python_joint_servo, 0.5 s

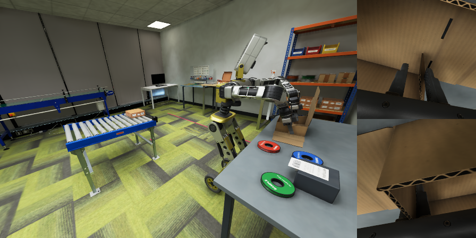R joints 95 12 -115 102 63 -65 96, 451 8 818, 41 5 -91, -9 100 1, 3. L joints 94 56 -107 119 68 -69 74, 445 214 854, 32 -1 -95, -9 99 -5, 30. Torso joints 355. Base. Camera 516 -1115 1282, -70 62 -36, 68 73 -6
right.servo_j([1.659, 0.201, -2.005, 1.788, 1.095, -1.137, 1.682])
right.gripper.move(0.003)
left.servo_j([1.645, 0.973, -1.865, 2.072, 1.186, -1.198, 1.295])
left.gripper.move(0.030)
torso.move(0.355)
base.move(0.000, 0.000, 0.000)

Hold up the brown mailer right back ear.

right.servo_j([1.648, 0.195, -2.019, 1.783, 1.084, -1.137, 1.687])
right.gripper.move(0.000)
left.servo_j([1.625, 0.846, -1.868, 2.007, 1.025, -1.118, 1.449])
torso.move(0.354)
